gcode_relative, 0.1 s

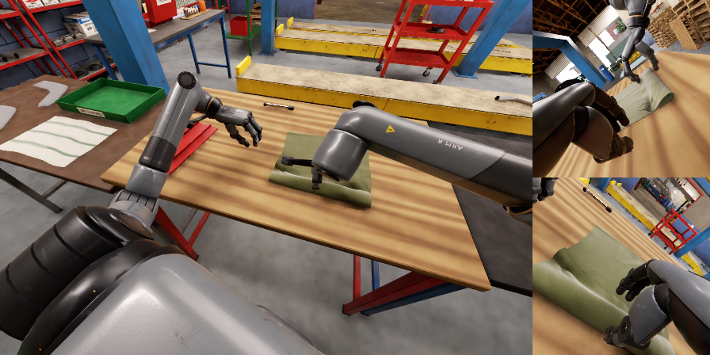R 498 103 49, 5 1 -100, 98 21 5, 52, tips 16 13 123, 27 81 124, 6 81 124, -16 81 121. L 518 346 62, 14 -40 -90, -30 85 -43, 16, tips 17 -31 123, 25 -63 125, 6 -63 125, -13 -40 67. Base. Camera 116 41 472, 55 34 -76, 52 -85 0

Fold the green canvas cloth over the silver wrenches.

T1 G91 G1 X0.0 Y0.3 Z-2.4 A-0.3 B0.4 C0.0 S51.9
T2 G91 G1 X0.0 Y0.0 Z0.0 A0.0 B0.0 C0.0 S16.7
